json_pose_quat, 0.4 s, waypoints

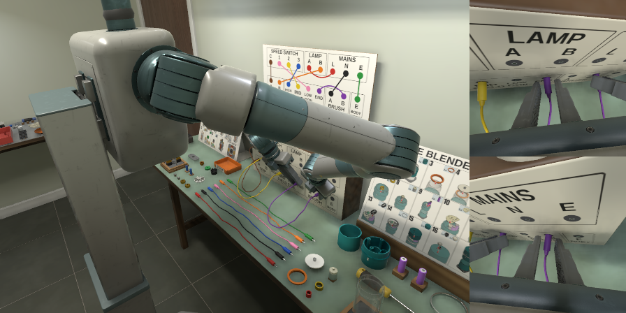R 636 -104 907, 50 35 -79, 0 -91 -41, 27. L 635 13 907, 50 -27 -83, 0 -95 31, 27. Camera -158 -741 1592, 49 74 -45, 81 -58 -7
{"right": {"position": [0.636, -0.104, 0.907], "rotation": [0.202, -0.945, 0.056, -0.253], "gripper": 0.027}, "left": {"position": [0.635, 0.013, 0.907], "rotation": [0.150, 0.954, 0.040, 0.255], "gripper": 0.027}}

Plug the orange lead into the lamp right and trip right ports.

{"right": {"position": [0.587, -0.136, 0.980], "rotation": [0.120, -0.938, 0.209, -0.251]}, "left": {"position": [0.562, 0.076, 1.005], "rotation": [0.080, 0.944, 0.195, 0.254]}}
